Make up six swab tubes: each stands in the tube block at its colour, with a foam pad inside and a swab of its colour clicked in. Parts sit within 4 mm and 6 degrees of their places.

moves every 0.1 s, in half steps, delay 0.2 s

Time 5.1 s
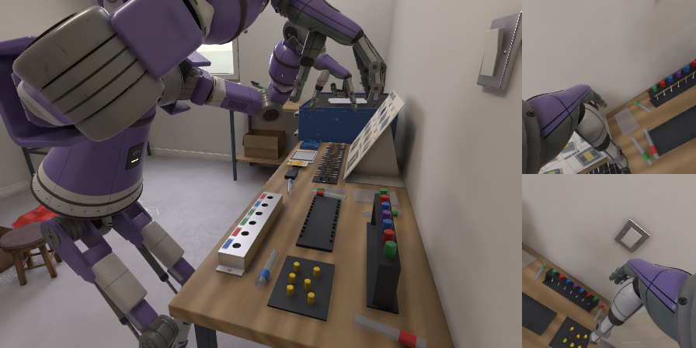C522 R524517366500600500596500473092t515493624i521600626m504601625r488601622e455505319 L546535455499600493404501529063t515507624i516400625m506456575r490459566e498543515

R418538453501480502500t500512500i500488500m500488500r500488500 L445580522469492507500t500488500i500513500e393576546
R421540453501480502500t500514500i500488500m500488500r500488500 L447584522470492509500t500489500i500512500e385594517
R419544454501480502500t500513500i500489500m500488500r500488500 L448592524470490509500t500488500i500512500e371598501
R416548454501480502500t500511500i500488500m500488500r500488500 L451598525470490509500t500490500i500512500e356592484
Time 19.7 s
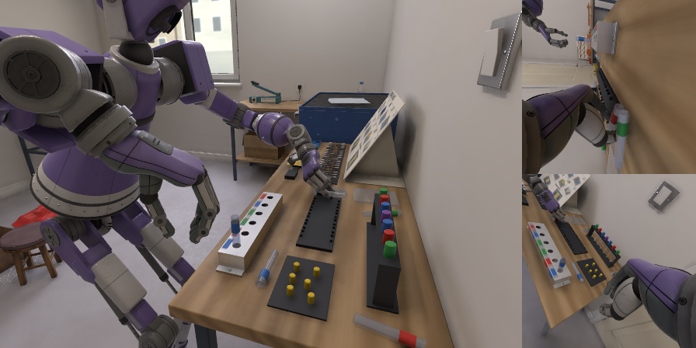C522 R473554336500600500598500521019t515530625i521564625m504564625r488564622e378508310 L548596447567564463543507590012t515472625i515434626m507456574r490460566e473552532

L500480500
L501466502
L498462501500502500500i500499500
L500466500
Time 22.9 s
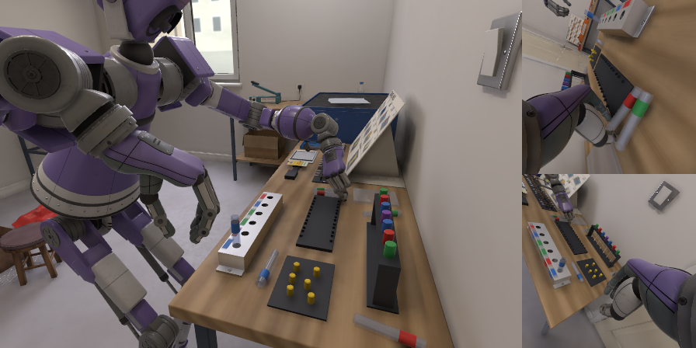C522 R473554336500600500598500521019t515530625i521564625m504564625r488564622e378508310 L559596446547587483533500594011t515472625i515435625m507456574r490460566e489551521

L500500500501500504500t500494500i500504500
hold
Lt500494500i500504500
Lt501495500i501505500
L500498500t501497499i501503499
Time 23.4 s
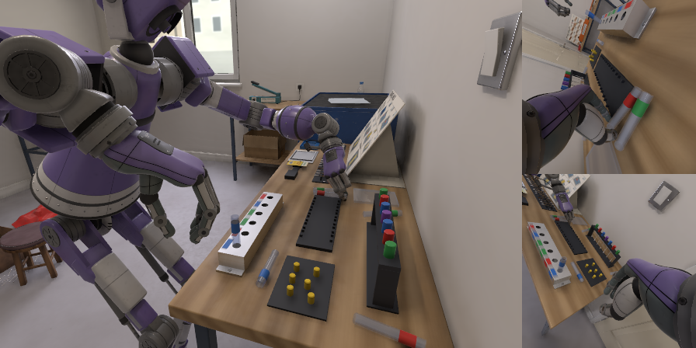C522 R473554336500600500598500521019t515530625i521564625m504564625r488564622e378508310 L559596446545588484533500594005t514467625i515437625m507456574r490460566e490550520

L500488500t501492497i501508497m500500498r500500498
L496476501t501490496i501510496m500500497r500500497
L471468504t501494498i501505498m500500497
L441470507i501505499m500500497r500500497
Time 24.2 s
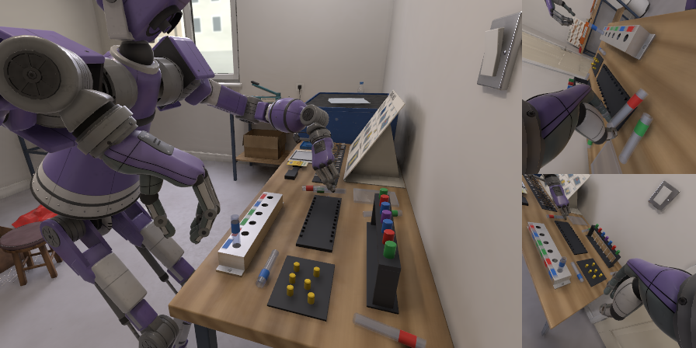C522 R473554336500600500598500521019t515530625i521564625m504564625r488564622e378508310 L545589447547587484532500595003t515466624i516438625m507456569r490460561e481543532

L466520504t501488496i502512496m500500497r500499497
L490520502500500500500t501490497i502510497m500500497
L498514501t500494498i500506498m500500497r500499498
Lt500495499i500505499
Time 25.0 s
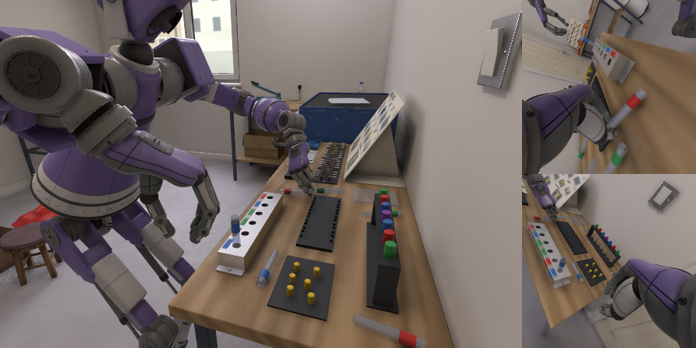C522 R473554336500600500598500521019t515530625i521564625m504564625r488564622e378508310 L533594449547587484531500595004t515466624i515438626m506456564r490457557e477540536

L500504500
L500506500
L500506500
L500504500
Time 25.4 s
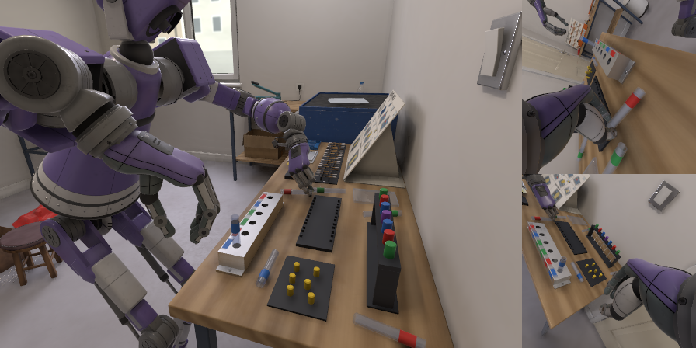C522 R473554336500600500598500521019t515530625i521564625m504564625r488564622e378508310 L534594449547587484531500595003t515466624i515438626m506456564r490458557e477541536

hold
hold
L500500500500498500500t501496499i501505498m500500501
L500500500500496500500t500499500i500502500
L500500500500494500500t500501500i500499500m500500499
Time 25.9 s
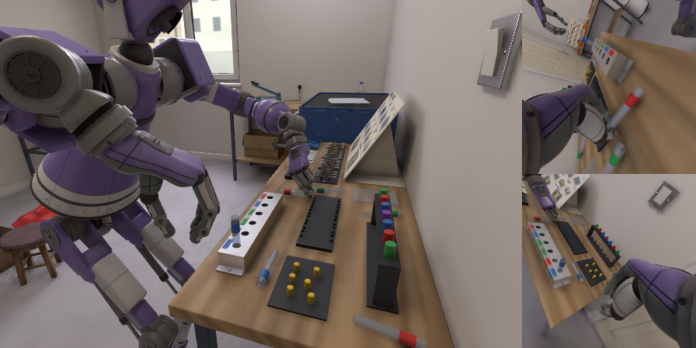C522 R473554336500600500598500521019t515530625i521564625m504564625r488564622e378508310 L534595449547587484531500595003t515466624i515438626m506456564r490458557e477541536

L500500500500494500500t500501500i500498500m500500499
L499500498500494500500t500502500i500498500
L499498498t500502500i500497500
L500488500500498500500t500505500i499496500m500500502r500500501
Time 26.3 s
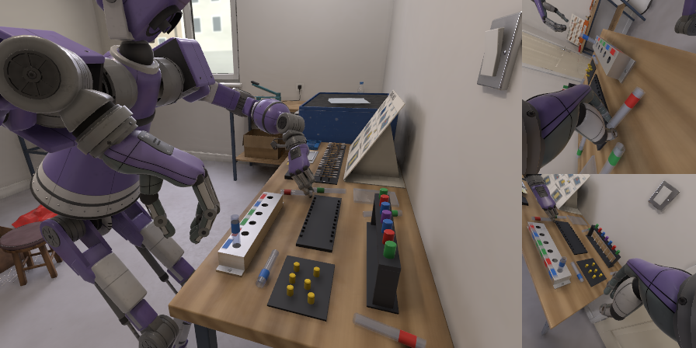C522 R473554336500600500598500521019t515530625i521564625m504564625r488564622e378508310 L534595449548587486527500596006t515467624i516437626m506456564r490458557e476541536

L498474501t500505500m500502504r500501505
L482460505500504500500m500501507r500501505
L466452511500508500500m500500505r500501505
L457464516500508500500m500500503r500501504
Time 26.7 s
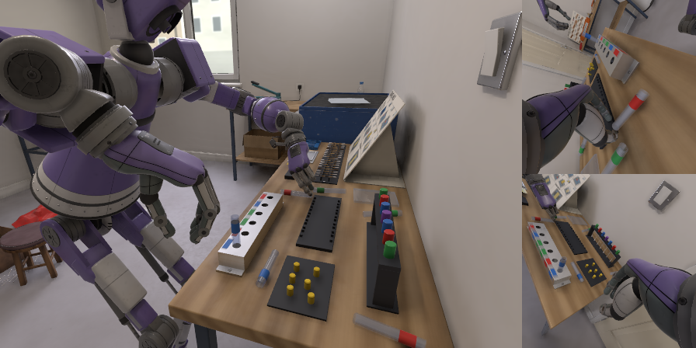C522 R473554336500600500598500521019t515530625i521564625m504564625r488564622e378508310 L533591449548587487526500597012t515472624i515432626m506457567r490459560e476538538

L457488516500508500500i500501500m500500502r500501503
L472504510m500500502
L488510504m500500502r500500501
L496508501500502500500m500500502
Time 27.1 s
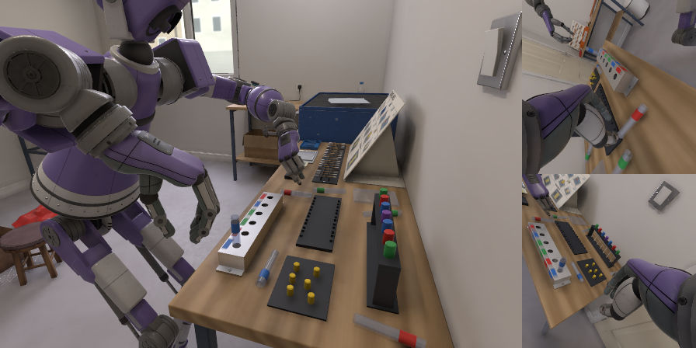C522 R473554336500600500598500521019t515530625i521564625m504564625r488564622e378508310 L524585452548586484532500595013t515473624i515432626m506457571r490460565e472528543

hold
Lm500499502
hold
L502502499
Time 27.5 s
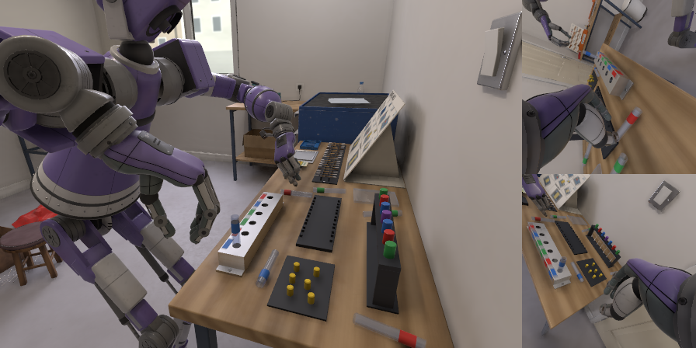C522 R473554336500600500598500521019t515530625i521564625m504564625r488564622e378508310 L523586452548586484532500595013t515473624i515432626m506457574r490460566e472528543

L499514496500496503500
L498528494500492503500
L499536496
L500538497
L500530500
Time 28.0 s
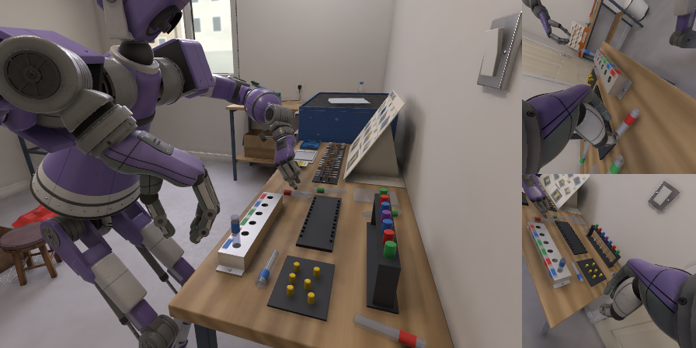C522 R473554336500600500598500521019t515530625i521564625m504564625r488564622e378508310 L523591451547587485529501596013t515473624i515432626m506457574r490460566e472532542

L500520500
hold
hold
hold
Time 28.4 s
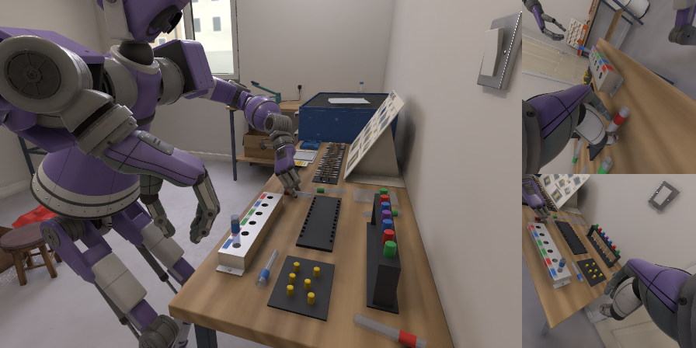C522 R473554336500600500598500521019t515530625i521564625m504564625r488564622e378508310 L523596451547587485529501596013t515473624i515432626m506457574r490460566e472535541

L501500502501500502500t500496500i500506500
L501500502502500503500
Lt501496500i501507499
Lt500496500i501507499
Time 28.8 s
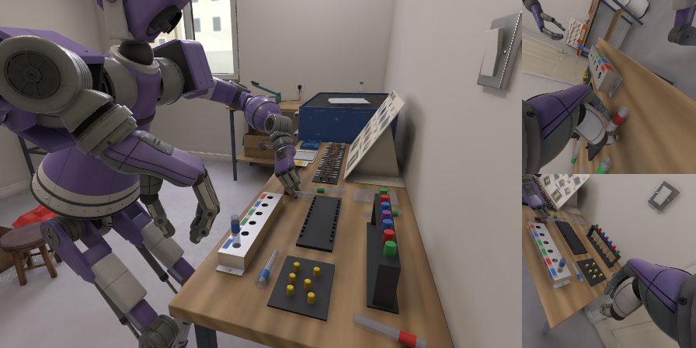C522 R473554336500600500598500521019t515530625i521564625m504564625r488564622e378508310 L523596451546588486529500596009t515470624i515436626m506457574r490460566e472535541

Li501506500
L500498500t500499500i500501500
L500486500500500503500t501493498i501506498m500500498r500500499
L500472497502500506500t502488496i502511495m500500497r500500497
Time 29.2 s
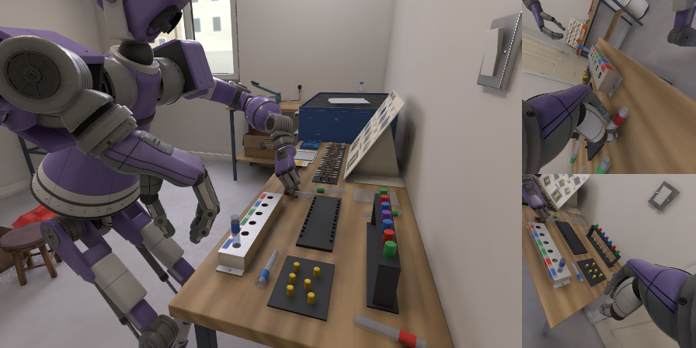C522 R473554336500600500598500521019t515530625i521564625m504564625r488564622e378508310 L523596451546588486529500596005t515469625i516440626m506457574r490460566e473535541

L496460488506500515500t502486495i502513495
L492454474508500526500t501486495i502514495m500500497r500500497e532520475
L487454460510500535500t501486496m500500497r500500497e547534459
L481462452512500538500m500500497
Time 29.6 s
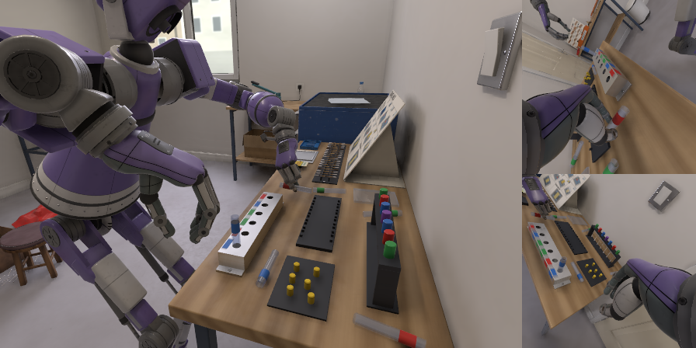C522 R473554336500600500598500521019t515530625i521564625m504564625r488564622e378508310 L522588449536593489529500596003t515467624i516441625m506456571r490460563e476536538

L476468446512502538500m500500497r500500497
L479472442511502536500
L477476440512500538500t502486496m500500497r500499497
L476480441514500537500
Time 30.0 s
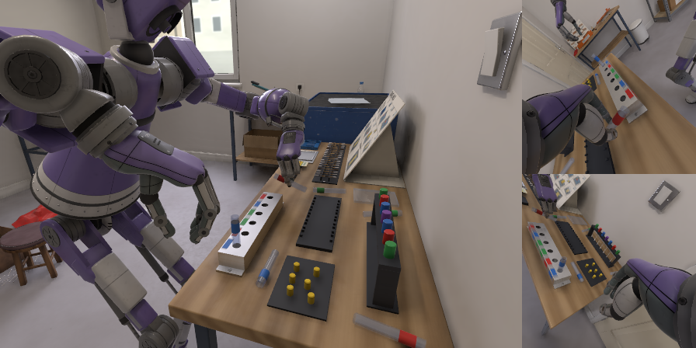C522 R473554336500600500598500521019t515530625i521564625m504564625r488564622e378508310 L516581438508600497530500595003t515467624i516441625m507456568r490460559e489545525

L475482440512502538500m500500497r500499498
L473484438512500538500
L473486438511500536500
L475488440511500536500m500499498r500499499
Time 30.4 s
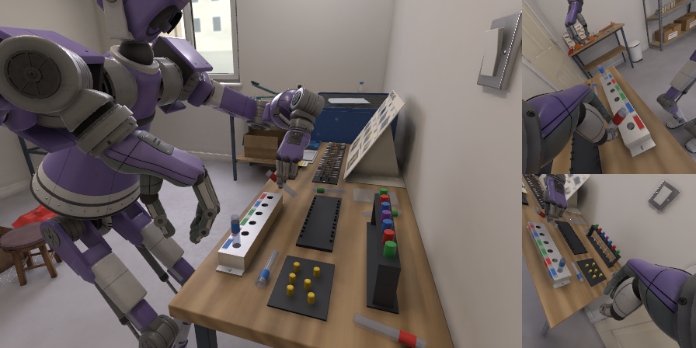C522 R473554336500600500598500521019t515530625i521564625m504564625r488564622e378508310 L510577425480598506530500595003t515467624i516441625m507456565r490458557e499550508

L475490440511500536500
L475492440511500536500
L476494438511502536500
L475494437511502536500
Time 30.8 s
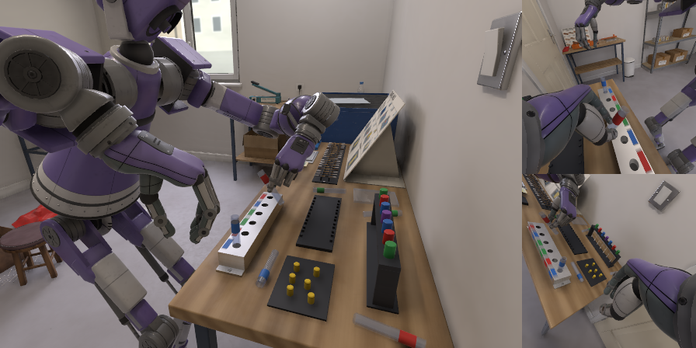C522 R473554336500600500598500521019t515530625i521564625m504564625r488564622e378508310 L503574412454588514530500595004t515467624i516441625m507455563r490457556e505552491

L473496438513500535500
L472496439511500534500e500504431
L470498440510500535500e497504433
L472500439511500536500
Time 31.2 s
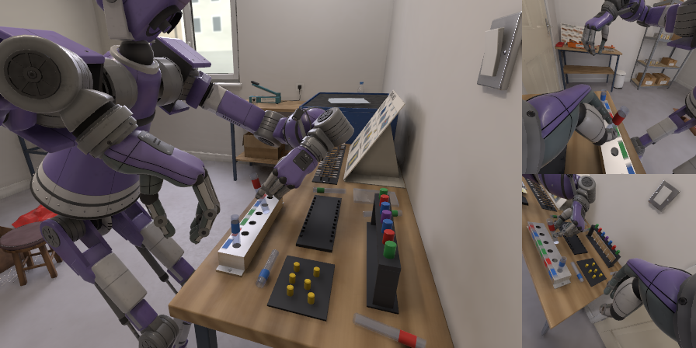C522 R473554336500600500598500521019t515530625i521564625m504564625r488564622e378508310 L497573399432570522531500595004t515467624i516441625m507455563r490457556e506554474

L474504445511500534500
L478506455508500526500
L487514475503500515500
L497522492502500506500
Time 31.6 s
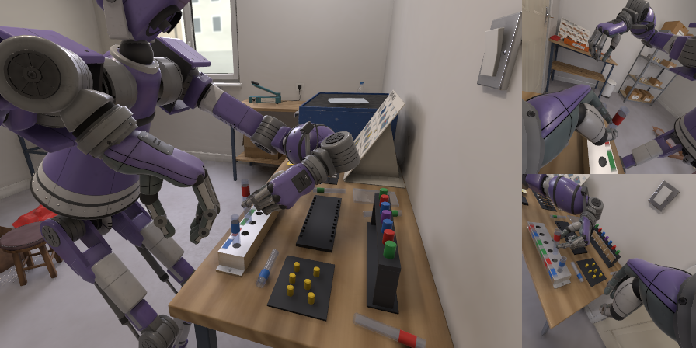C522 R473554336500600500598500521019t515530625i521564625m504564625r488564622e378508310 L491572387418550527532501595004t515467624i516441625m507455563r490457556e504556460

L500516500
hold
hold
hold
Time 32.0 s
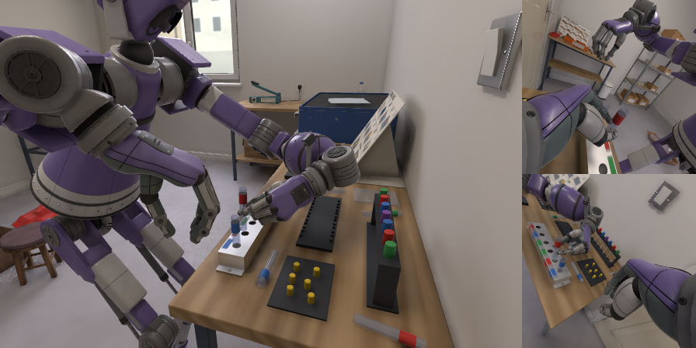C522 R473554336500600500598500521019t515530625i521564625m504564625r488564622e378508310 L490575386416547527532501595004t515467624i516441625m507455563r490457556e503557458

L502500499499500498500
L503500498499500496500
L502502499
L500506500
L500508500
L500506500
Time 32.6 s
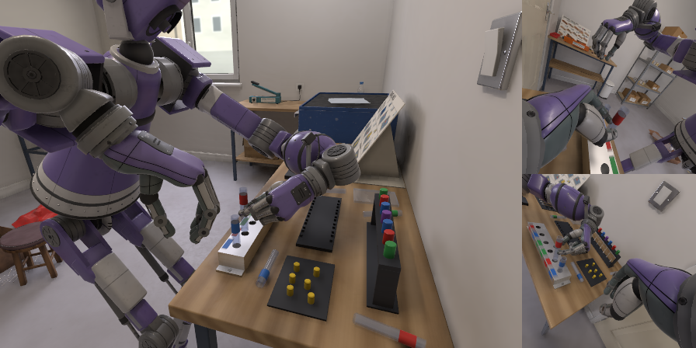C522 R473554336500600500598500521019t515530625i521564625m504564625r488564622e378508310 L491576386417549527532501595004t515467624i516441625m507455563r490457556e503557458

L500506500
L500506500
L500506500
L502504499
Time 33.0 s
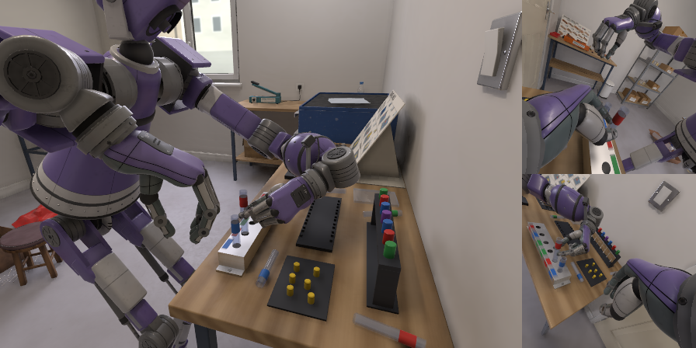C522 R473554336500600500598500521019t515530625i521564625m504564625r488564622e378508310 L491577386417549527532501595004t515467624i516441625m507455563r490457556e502557458

L502506499
L500508500
L498512501
L500512500
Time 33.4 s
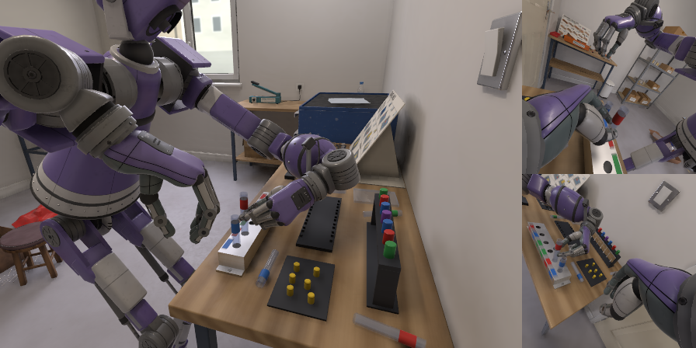C522 R473554336500600500598500521019t515530625i521564625m504564625r488564622e378508310 L491579386417549527532501595004t515467624i516441625m507455563r490457556e502557457

L500512500
L501512502
L500512500
L500510500
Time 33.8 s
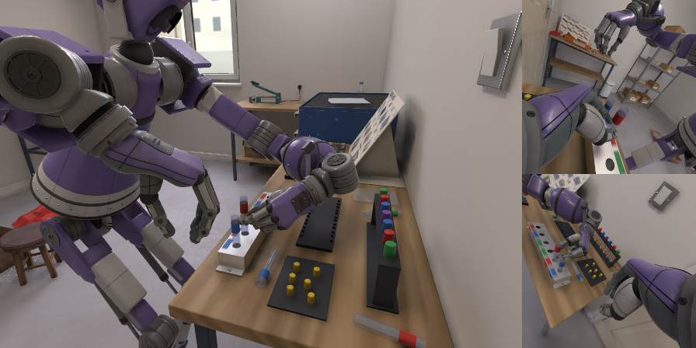C522 R473554336500600500598500521019t515530625i521564625m504564625r488564622e378508310 L491581386417549527532501595004t515467624i516441625m507455563r490457556e502558457

L500510500
L500512500
L500512500
L500512500
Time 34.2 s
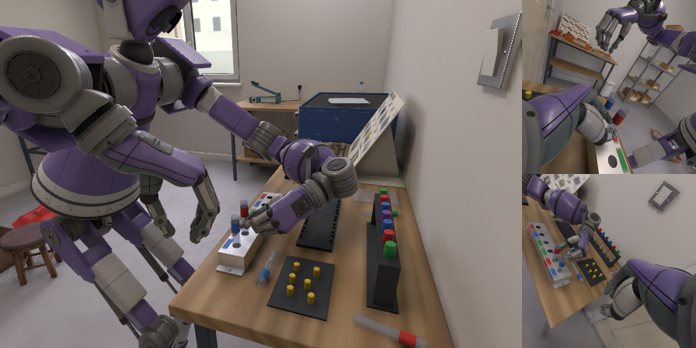C522 R473554336500600500598500521019t515530625i521564625m504564625r488564622e378508310 L491583386417549527532501595004t515467624i516441625m507455563r490457556e501559457

L500508500
hold
L500502500
hold
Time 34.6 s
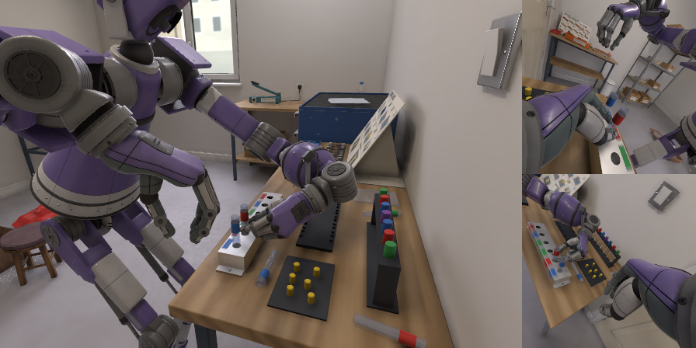C522 R473554336500600500598500521019t515530625i521564625m504564625r488564622e378508310 L491585386417549527532501595004t515467624i516441625m507455563r490457556e501559456

hold
L500500500500498500500t501493498i501507498
L500500500500494500500t499500500i500501500
L501502502500494500500t500501500i500499500
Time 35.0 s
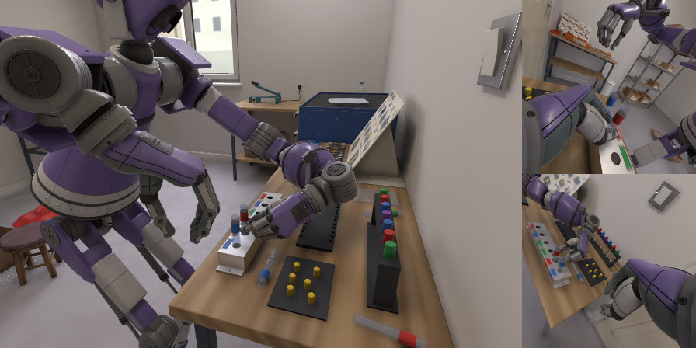C522 R473554336500600500598500521019t515530625i521564625m504564625r488564622e378508310 L491586386417549527531501595004t516467624i516441625m507455563r490457556e501559457

L501500502500494500500t500502500i500499500
L500500500500494500500t500502500i500498500
L502500499500494500500t500503500i500497500
L514492495t500504500i500494500m500501504r500501504
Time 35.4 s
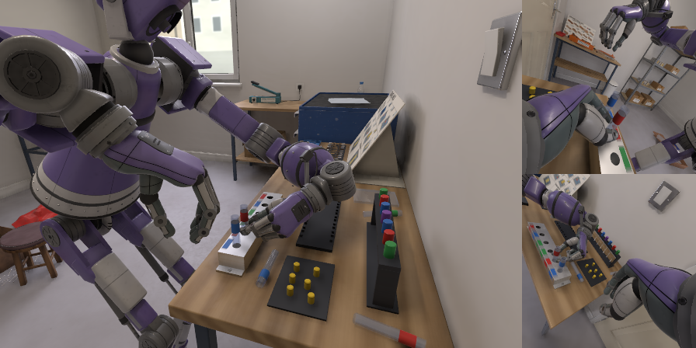C522 R473554336500600500598500521019t515530625i521564625m504564625r488564622e378508310 L491586386416549523527501596008t515470624i516439626m507455563r490457556e500560459

L530482491t500503500r500501505
L545472491499500496500m500501508r500501506
L552468500499500491500i499499500m500500505r500501505
L552474525496498481500m500500504r500501505e526468523
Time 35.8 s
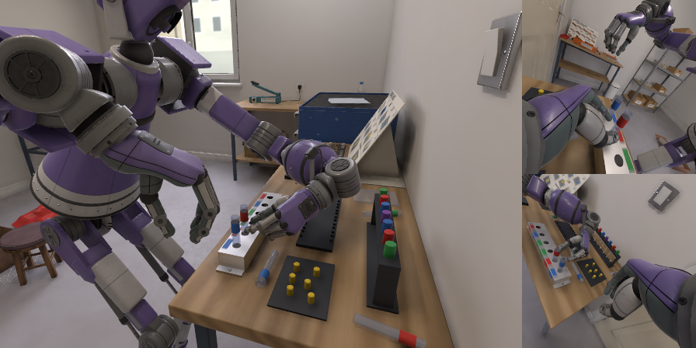C522 R473554336500600500598500520019t515530625i521564625m504564625r488564622e378508310 L497582384416550521525501597013t515473624i516433626m507456567r490459561e502557456

L548482551495496469500m500500502
L546490565495496465500m499500502
L546492568494498463500m499500502
L544496567494498463500m500500502
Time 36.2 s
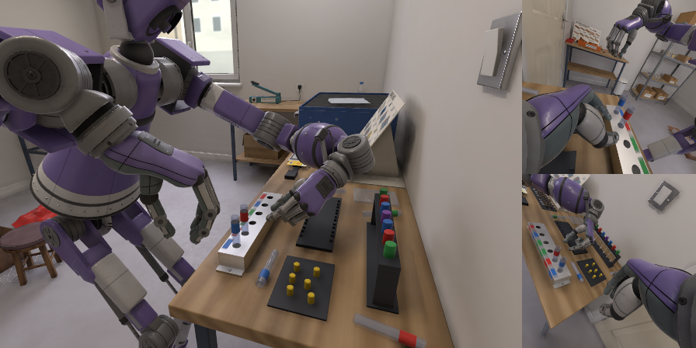C522 R473554336500600500598500521019t515530625i521564625m504564625r488564622e378508310 L508579393427566518523499597014t515474624i515433626m507457572r490460566e507552467

L544496567494496463500m500500502
L543498568493496466500
L541498569493498466500e496484578
L540500567495498465500e493482576
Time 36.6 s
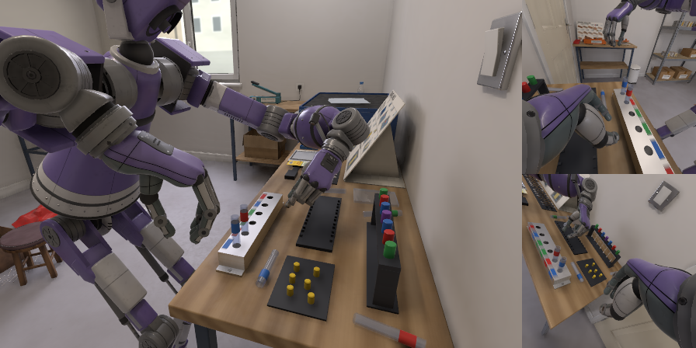C522 R473554336500600500598500521019t515530625i521564625m504564625r488564622e378508310 L518578408448585512520498598013t515474624i515433626m506457574r490460566e508549483

L543500568495496465500
L542504566493496466500
L541506569493496466500
L540506570495496465500
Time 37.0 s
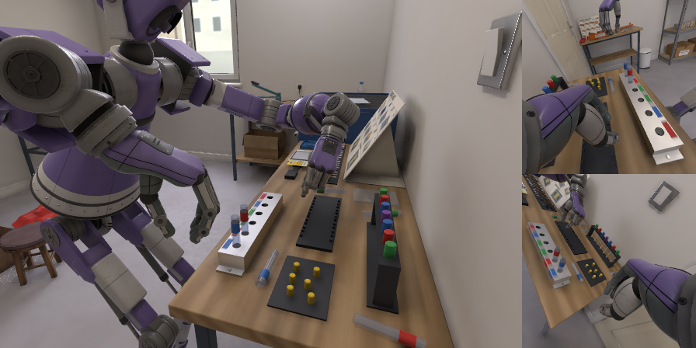C522 R473554336500600500598500521019t515530625i521564625m504564625r488564622e378508310 L528579422472596507516497599014t515474624i515433626m506457574r490460566e505546500

L537506567495498465500
L536508565494498463500
L538510568494496463500
L538512568493496466500
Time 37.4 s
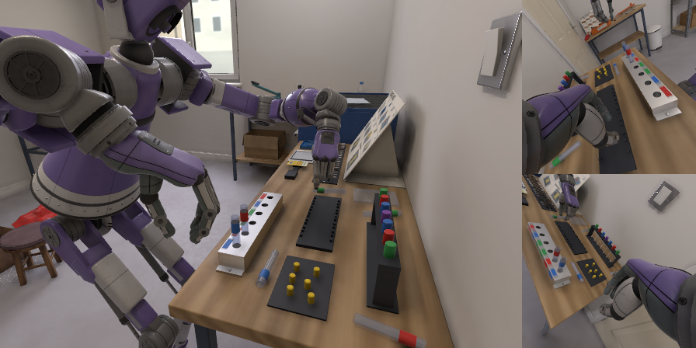C522 R473554336500600500598500521019t515530625i521564625m504564625r488564622e378508310 L538581437499600502513498599014t515474624i515433626m506457574r490460566e498544515

L537514567493496466500e457480560
L533516557495498469500
L526518548496498473500
L516518530496498481500
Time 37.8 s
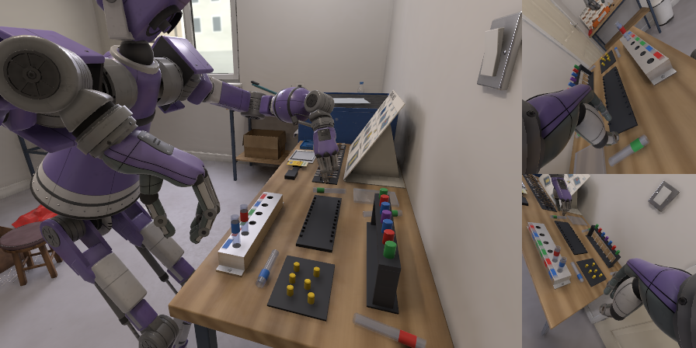C522 R473554336500600500598500521019t515530625i521564625m504564625r488564622e378508310 L547583451525597498511499599014t515474624i515433626m506457574r490460566e488541527

L510516518499498488500
L505508507499500496500
hold
hold
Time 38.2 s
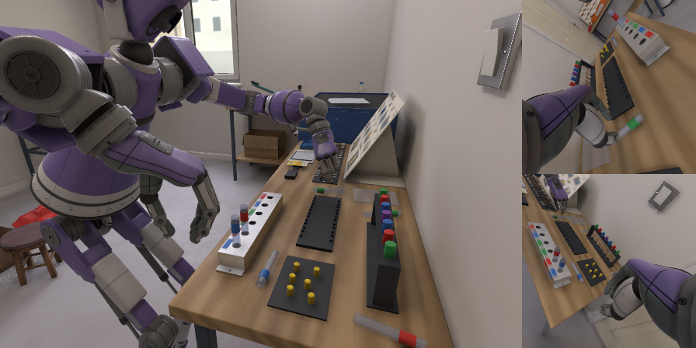C522 R473554336500600500598500520019t515530625i521564625m504564625r488564622e378508310 L549586456534594497510500600014t515474624i515433626m506457574r490460566e485540531

hold
L498516501
L500530503
L498538501
L500538500
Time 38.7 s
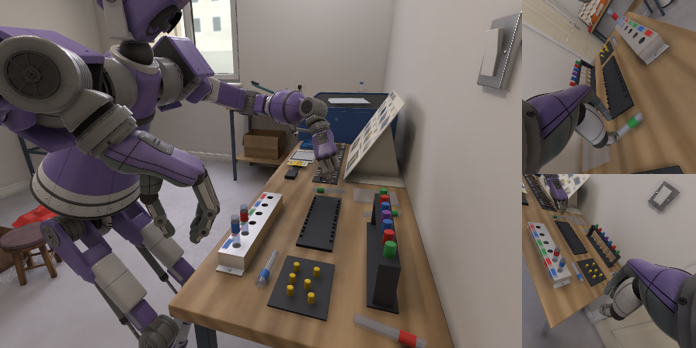C522 R473554336500600500598500521019t515530625i521564625m504564625r488564622e378508310 L549589456534594497510500600014t515474624i515433626m506457574r490460566e484541531

L500530500
L502520499
hold
L500504500
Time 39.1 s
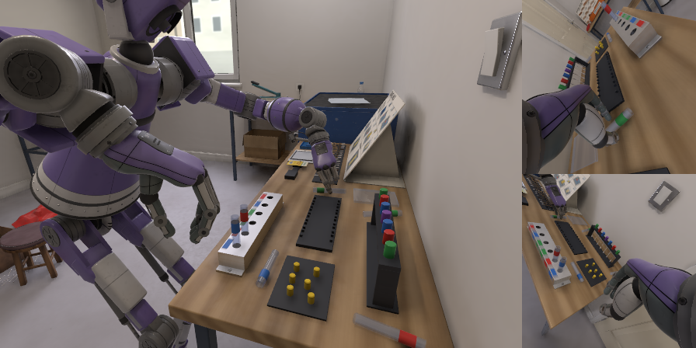C522 R473554336500600500598500521019t515530625i521564625m504564625r488564622e378508310 L549596456534594497510500600014t515474624i515433626m506457574r490460566e484544530

hold
hold
L498500501500500503500t500495500i501506500
L500500503501500504500
Li501506500
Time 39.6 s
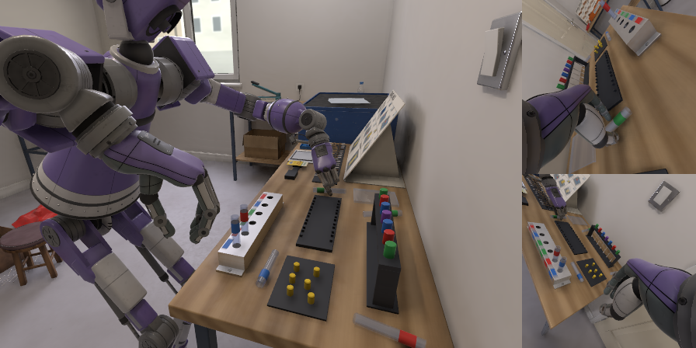C522 R473554336500600500598500521019t515530625i521564625m504564625r488564622e378508310 L549596456533594496510500600012t515473624i515434626m506457574r490460566e484544530

Lt500496500i501506500
Lt500496500i501506500
L500500500t500496500i501507499
L500488500501500502500t500497499i500506498
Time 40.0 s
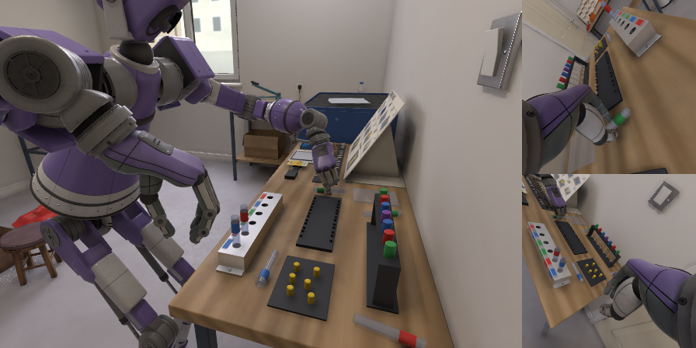C522 R473554336500600500598500521019t515530625i521564625m504564625r488564622e378508310 L549596456532595497510500600005t515468625i516439627m506457574r490460566e484544529

L499472498502500506500t501491497i501511496m500500498r500500498
L492458486502500516500t501489496m500500497r500500497
L482452474502500528500t501493498i501506498m500500497
L472456464505500535500m500500497r500500497
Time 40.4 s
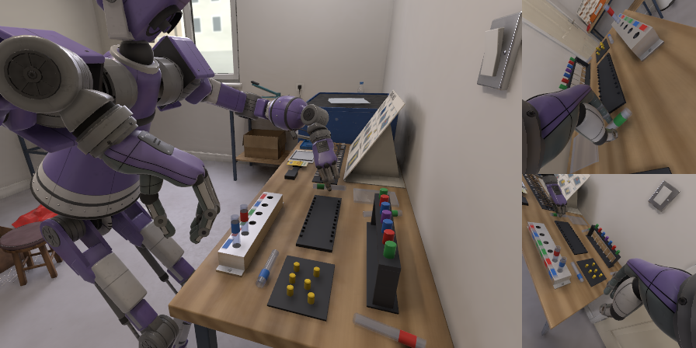C522 R473554336500600500598500521019t515530625i521564625m504564625r488564622e378508310 L548591455527596498510500600004t515468624i516441626m506456572r490460564e486543528

L464464457505502538500m500500497r500500497
L459468448506502540500t500493498i501507498m500500497
L459472448506500540500i501506498m500500497r500499497e538500454
L458478447505500538500m500500497
